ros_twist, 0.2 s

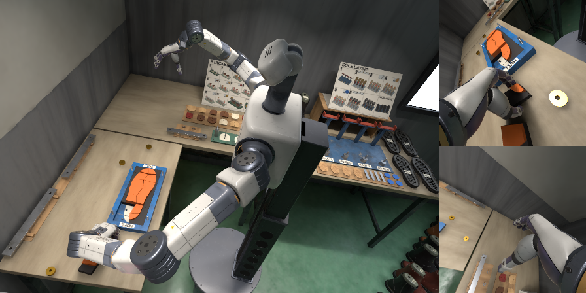R 538 -317 432, 0 0 -100, 100 0 0, 96, tips 15 -12 123, 21 106 124, 4 106 125, -13 107 122, -28 104 102. L 495 356 22, 0 0 -100, -1 100 0, 55, tips 15 -12 124, 24 -82 125, 7 -82 125, -10 -40 66, -21 -39 60. Camera 127 777 1066, 6 -73 -68, -96 -24 16

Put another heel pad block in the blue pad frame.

right_twist: {linear: {x: 0.000, y: 0.000, z: 0.000}, angular: {x: 0.00, y: 0.00, z: 0.00}}
right_gripper: {position: 0.096}
right_thumb: {thumb_x: 0.000, thumb_y: 0.000, thumb_z: 0.000}
right_index: {index_x: 0.000, index_y: 0.000, index_z: 0.000}
right_middle: {middle_x: 0.000, middle_y: 0.000, middle_z: 0.000}
right_ring: {ring_x: 0.000, ring_y: 0.000, ring_z: 0.000}
right_little: {little_x: 0.000, little_y: 0.000, little_z: 0.000}
left_twist: {linear: {x: 0.001, y: -0.001, z: -0.005}, angular: {x: 0.00, y: 0.00, z: 0.00}}
left_gripper: {position: 0.055}
left_thumb: {thumb_x: 0.000, thumb_y: 0.000, thumb_z: 0.000}
left_index: {index_x: 0.000, index_y: 0.000, index_z: 0.000}
left_middle: {middle_x: 0.000, middle_y: 0.000, middle_z: 0.000}
left_ring: {ring_x: 0.000, ring_y: 0.000, ring_z: 0.000}
left_little: {little_x: 0.000, little_y: 0.000, little_z: 0.000}
